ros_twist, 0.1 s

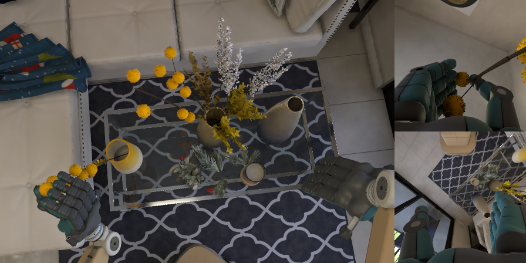R 617 44 1239, 0 -1 -100, 1 100 -1, 156, tips 0 -96 181, 43 93 184, 14 93 184, -14 93 184, -43 93 184. L 155 654 1196, 18 64 75, -58 68 -44, 28, tips 0 34 180, 43 -20 183, 14 -20 183, -14 -20 183, -43 -19 183. Camera 346 318 2223, 17 13 -98, 62 -78 0

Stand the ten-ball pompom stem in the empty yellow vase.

right_twist: {linear: {x: 0.001, y: 0.000, z: -0.003}, angular: {x: 0.00, y: 0.00, z: 0.00}}
right_gripper: {position: 0.156}
right_thumb: {thumb_x: 0.000, thumb_y: 0.000, thumb_z: 0.000}
right_index: {index_x: 0.000, index_y: 0.000, index_z: 0.000}
right_middle: {middle_x: 0.000, middle_y: 0.000, middle_z: 0.000}
right_ring: {ring_x: 0.000, ring_y: 0.000, ring_z: 0.000}
right_little: {little_x: 0.000, little_y: 0.000, little_z: 0.000}
left_twist: {linear: {x: 0.000, y: 0.000, z: 0.000}, angular: {x: 0.00, y: 0.00, z: 0.00}}
left_gripper: {position: 0.026}
left_thumb: {thumb_x: 0.000, thumb_y: 0.061, thumb_z: 0.010}
left_index: {index_x: 0.000, index_y: -0.030, index_z: 0.010}
left_middle: {middle_x: 0.000, middle_y: -0.030, middle_z: 0.010}
left_ring: {ring_x: 0.000, ring_y: -0.030, ring_z: 0.010}
left_little: {little_x: 0.000, little_y: -0.030, little_z: 0.010}
